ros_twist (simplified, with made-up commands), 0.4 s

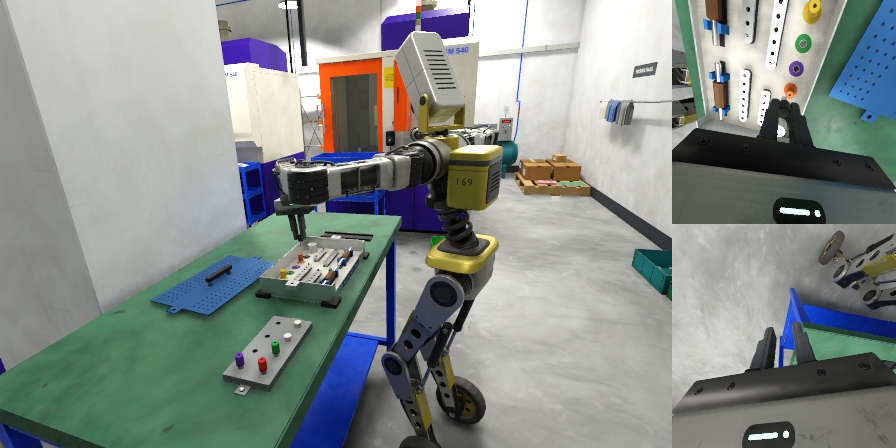R 300 -385 147, 0 0 -100, -68 73 0, 24. L 348 335 110, -11 -2 -99, 94 32 -11, 14. Base. Camera -376 1051 478, 60 -74 -32, -79 -61 -5

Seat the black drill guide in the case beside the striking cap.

right_twist: {linear: {x: 0.000, y: 0.000, z: 0.000}, angular: {x: 0.00, y: 0.00, z: 0.00}}
right_gripper: {position: 0.024}
left_twist: {linear: {x: 0.044, y: -0.081, z: -0.110}, angular: {x: 0.00, y: 0.02, z: 0.00}}
left_gripper: {position: 0.000}
cmd_vel: {linear: {x: 0.000, y: 0.000}, angular: {z: 0.000}}
